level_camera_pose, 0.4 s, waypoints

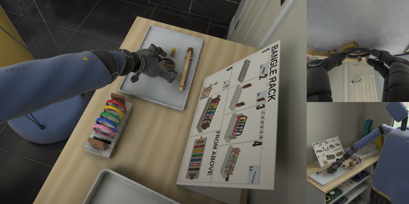R 90 644 544, 59 62 52, -58 -13 80, 63, tips 0 -44 175, 15 46 176, -15 39 175. Base. Camera 678, 5 86 50, 100 -6 0
R523661386559562552442487580063t500500500i500500500m500500500 B500500500

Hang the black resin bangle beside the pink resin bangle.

R520645383559562552445483582048t500505500i500492499
